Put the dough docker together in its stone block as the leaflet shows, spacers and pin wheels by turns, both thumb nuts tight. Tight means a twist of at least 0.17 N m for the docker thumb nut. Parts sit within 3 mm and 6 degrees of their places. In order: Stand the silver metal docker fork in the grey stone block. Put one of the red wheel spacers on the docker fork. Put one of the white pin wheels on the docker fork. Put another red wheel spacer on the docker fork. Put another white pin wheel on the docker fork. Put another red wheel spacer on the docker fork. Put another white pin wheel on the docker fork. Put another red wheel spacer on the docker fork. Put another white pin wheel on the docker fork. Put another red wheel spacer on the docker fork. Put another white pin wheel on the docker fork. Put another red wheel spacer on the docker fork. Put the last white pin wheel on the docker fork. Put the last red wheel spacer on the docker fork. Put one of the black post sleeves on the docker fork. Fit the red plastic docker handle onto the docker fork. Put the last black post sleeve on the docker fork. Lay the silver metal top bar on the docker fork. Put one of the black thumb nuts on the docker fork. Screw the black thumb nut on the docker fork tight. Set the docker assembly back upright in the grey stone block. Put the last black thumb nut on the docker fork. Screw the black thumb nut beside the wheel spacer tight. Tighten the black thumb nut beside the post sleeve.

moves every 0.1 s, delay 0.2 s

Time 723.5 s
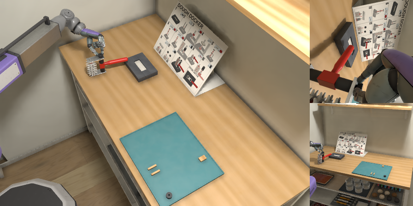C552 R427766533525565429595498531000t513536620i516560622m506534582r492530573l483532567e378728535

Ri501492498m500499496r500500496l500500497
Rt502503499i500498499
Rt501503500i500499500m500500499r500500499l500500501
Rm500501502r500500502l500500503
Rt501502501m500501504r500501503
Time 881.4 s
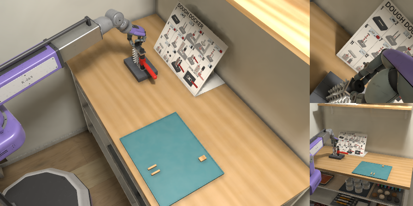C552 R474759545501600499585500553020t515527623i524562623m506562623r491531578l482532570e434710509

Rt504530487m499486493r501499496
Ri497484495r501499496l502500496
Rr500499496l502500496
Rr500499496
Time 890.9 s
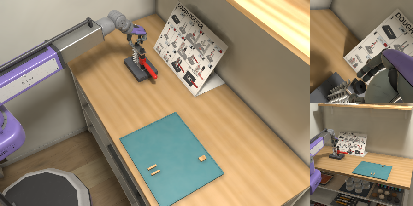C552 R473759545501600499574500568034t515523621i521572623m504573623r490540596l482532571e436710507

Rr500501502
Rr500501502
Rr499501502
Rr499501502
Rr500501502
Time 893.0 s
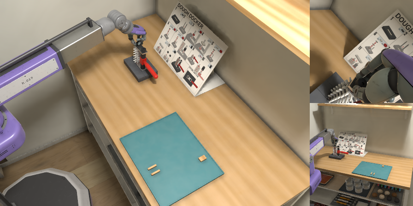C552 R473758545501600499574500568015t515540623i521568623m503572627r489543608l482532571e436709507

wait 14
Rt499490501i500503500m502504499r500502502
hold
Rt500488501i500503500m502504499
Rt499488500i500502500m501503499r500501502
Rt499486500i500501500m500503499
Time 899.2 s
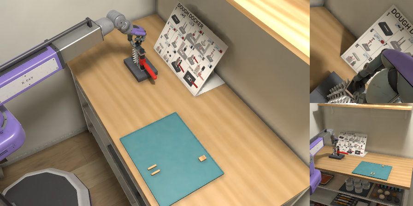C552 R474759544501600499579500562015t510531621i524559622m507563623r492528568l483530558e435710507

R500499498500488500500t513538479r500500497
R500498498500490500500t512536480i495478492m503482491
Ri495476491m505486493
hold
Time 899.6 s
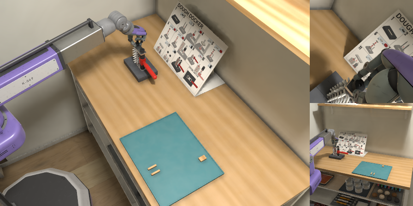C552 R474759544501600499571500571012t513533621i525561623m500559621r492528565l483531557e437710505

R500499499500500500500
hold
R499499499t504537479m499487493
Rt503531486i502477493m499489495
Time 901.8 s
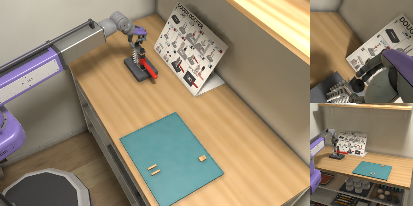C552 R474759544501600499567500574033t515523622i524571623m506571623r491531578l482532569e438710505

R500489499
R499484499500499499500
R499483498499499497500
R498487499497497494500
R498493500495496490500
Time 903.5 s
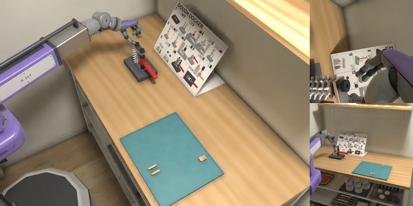C552 R473752544553583483546489588033t515523622i524571623m506571623r491532578l482532570e420712508

R498500499494495486500
R498500499494494486500
R498500499494494486500
R498500499494495487500
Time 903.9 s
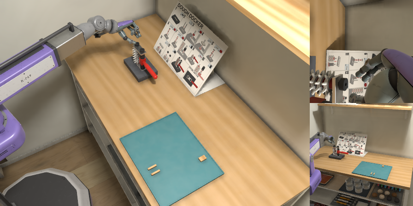C552 R473751545569569481537488592033t515523622i524571623m506571623r491532578l482532570e414717507

R498501499493495486500
R498501498493494486500
R498500498494494486500
R499500498494495487500
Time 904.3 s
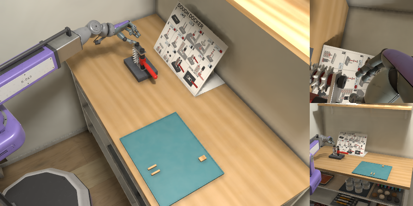C552 R472751545583553481527491596033t515523622i524571623m506571623r491532578l482532570e409723506

R499501498494495486500
R499501498494494486500
R499501498494494487500
R500500498494495489500
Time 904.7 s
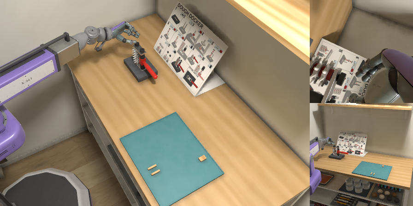C552 R472751544593534485518495598033t515523622i524571623m506571623r491532578l482532570e407729504

R500500498496497491500
hold
hold
R500500499500500500500
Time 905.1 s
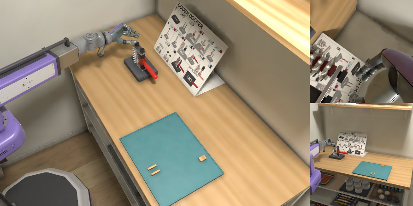C552 R472751544598518489511500599033t515523622i524571623m506571623r491532578l482532570e405735502

hold
hold
Rt500497501i500504500m500497499
Rt499488502i497515500m499487494
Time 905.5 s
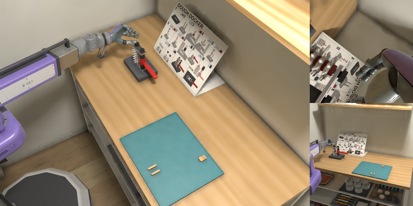C552 R472751544598516490510500599033t515523622i524571623m506571623r491532578l482532570e405735502

Rt499476502i496525498m499476482
Rt500472500i493526496m499472472
Rt501478498i495518495m498480476
Rm500491485
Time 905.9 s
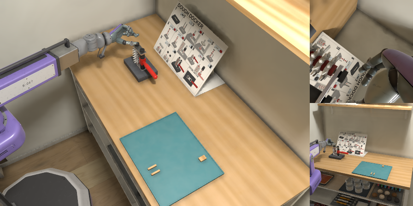C552 R472751544598516490511500599049t514507624i522589623m507553611r491532578l482532570e405735502

Rm501496493
Ri499501500m501497494
Rt500501500i499499500
Rt500505500i499496501
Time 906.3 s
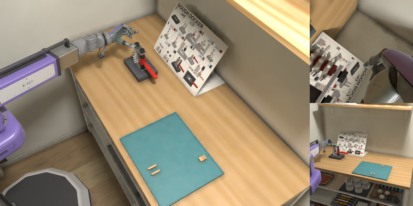C552 R472751544598516490511500599065t515490622i517603619m505538591r491532578l482532570e405735502

Rt500509500i499493502
Rt499510500i499491503
Rt500511500
Rt500511500i500493502
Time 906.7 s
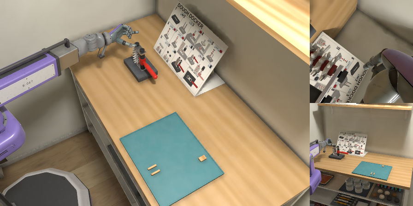C552 R472751544598516490511500599055t515497622i515598620m506536587r491532578l482532570e405735502

Rt500511500i500492501
Rt500509500i500490501
Rt500506500i500490501
Rt500505500i500491501
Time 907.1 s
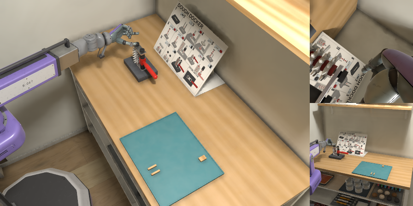C552 R472751544598516490511500599037t515510622i515588622m506536587r491532578l482532570e405735502

Rt500504500i500492500
Rt500504500i500497500
Rt500506500i500497500
hold
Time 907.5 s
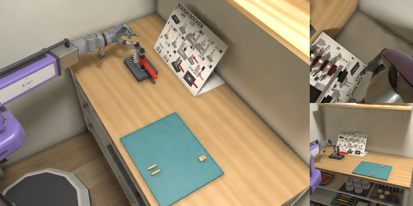C552 R472751544598516490511500599024t515517622i515576623m506536587r491532578l482532570e405735502

Rt500500499i500496500
Rt500501500
Rt500501500
R500500499
R500501499
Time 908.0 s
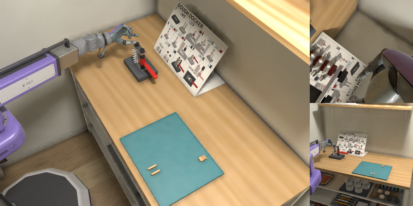C552 R472751544598516490511500599019t515521622i515573623m506536587r491532578l482532570e405735502

R500502499
hold
R500502499
R500502498
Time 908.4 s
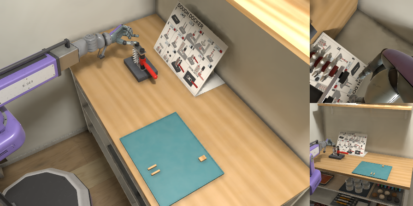C552 R472752544598516490511500599017t515522622i515573623m506536587r491532578l482532570e405736502

R500503498
R500503498
R500503499
R500503499
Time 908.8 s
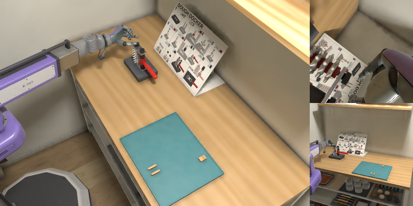C552 R472753544598516490511500599017t515522622i515573623m506536587r491532578l482532570e405737502

R500502499
R500502499
R500502499
R500502499
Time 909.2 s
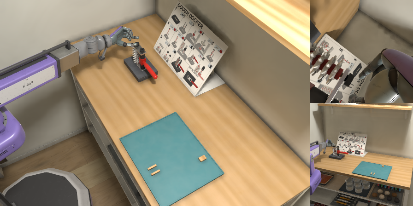C552 R472755544598516490511500599017t515522622i515573623m506536587r491532578l482532570e405738502

hold
hold
hold
R500502499
R500505499
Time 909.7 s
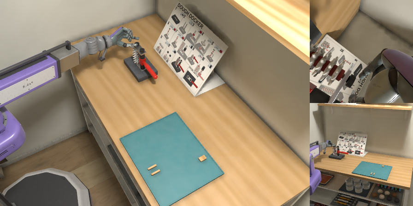C552 R472756544598516490511500599017t515522622i515573623m506536587r491532578l482532570e405739502

R500506500
R500505500
R499505500
R499505499
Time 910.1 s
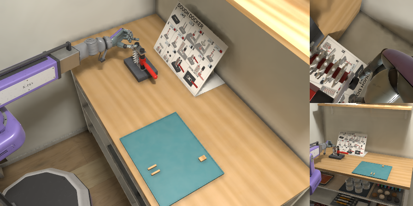C552 R472758545598516490511500599017t515522622i515573623m506536587r491532578l482532570e406740502

hold
hold
hold
R500500498
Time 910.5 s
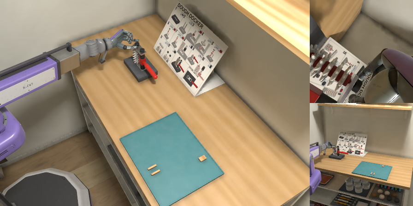C552 R472760545598516490511500599017t515522622i515573623m506536587r491532578l482532570e405742503

hold
R500500498
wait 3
Rt500503500i500495500
Rt500505500i500493500
hold
Rt499505500i500494499
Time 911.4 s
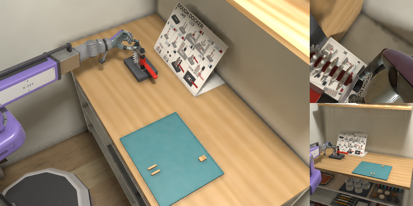C552 R472760544598516490511500599016t515522622i515572623m506536587r491532578l482532570e405742502

Rt499504500i500495499
Rt500505500i500501500
Rt501501499
Rt502513495i502488497m500499498r500499497l501500499
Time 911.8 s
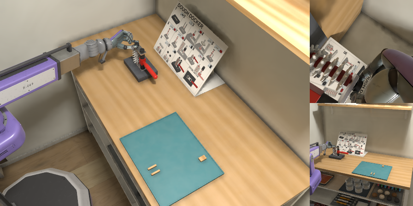C552 R472760544598516490511500599008t515528622i515565622m506536587r491532578l482532570e405742502

Rt503526489i504474492m500498496r500499496l501499496
Rt504533484i506466487m500498496r500499496l502499496
Rm500498496r500499496l502499496
Rm501498496r500499496l502500496
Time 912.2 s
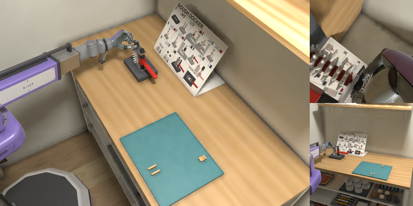C552 R472760544598516490511500599004t515531621i516564622m506535584r492531576l482532568e405742502

Rm501499496r500499496l501499496
Rm500499496r500499496l501499496
Rm500499496r500499496l500499496
Rm500499496r500499496
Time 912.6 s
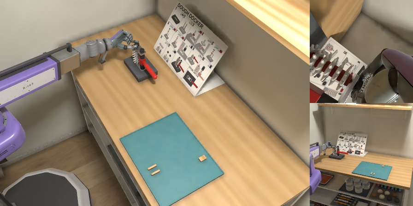C552 R472760544598516490510500599002t515531621i516564622m507533580r492530572l484531563e405742502

Rm500499496r500499496l500500498
Rm500499496r500500496l501501498
Rm500500496r500500496
hold
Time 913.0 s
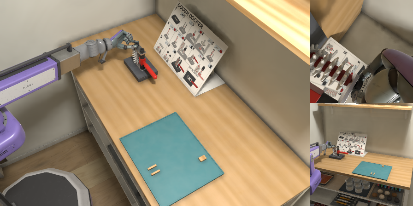C552 R472760544598516490510500599002t515531621i516564622m507532575r492529568l483530559e405742502

Rm500500497r500500497
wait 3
R500499499500502500500
R500499499500503500500
R500499500500506500500
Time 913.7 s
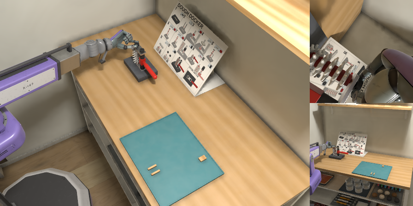C552 R472760544598516490511500599001t515531621i516564622m507532570r492529565l484531557e405742502

R500499500500507500500
R500499501500508500500
R500499500500508500500
R500500500500508500500
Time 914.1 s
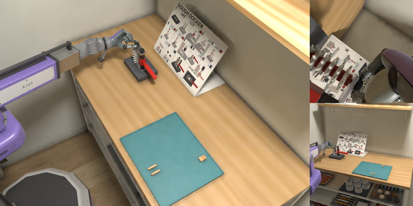C552 R472760544597516482518500598002t515531621i516564622m507532570r492529565l484531557e405742505

R500500499500506500500
hold
hold
Rt503525489i504475492m500501500
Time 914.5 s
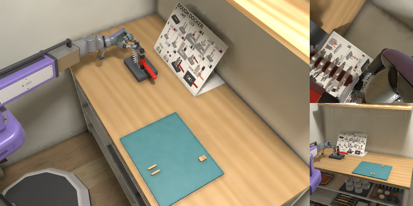C552 R472760545595516474527500596002t515531622i516564622m507532570r492529565l484531557e404743510

Rt501509497i501491498m500501500r500500499l500500501
Rt500499500i500501500m500499500r500501500l500501500
Rm500499500r499500500l501500500
Rt500499500r500500499l501500500
Ri501500500r500499500
Rt500497500i500502500
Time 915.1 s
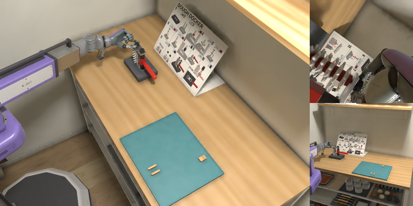C552 R472760545595516473527500596005t514528622i515566623m507532570r492529565l484531556e403743510

Rt501494500i500506500m500500503r500500503l499500502
Ri500508500m500502510r499501505l499500508
Ri500506500m500502508r499501505l499500507
Rt500499500i499502500r499502507
Ri499499500m499501503r500502506l500502508
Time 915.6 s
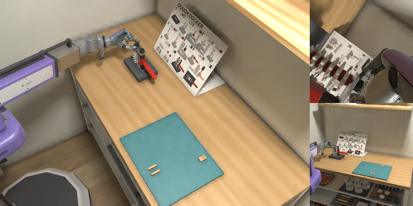C552 R472760544595516473527500596014t515523622i516573623m507532577r492529569l483531561e404743511

Ri500497500m499501503r500501504
Rt500501500m500501503r500501503
Rm500501503
Rm500501503l500500502
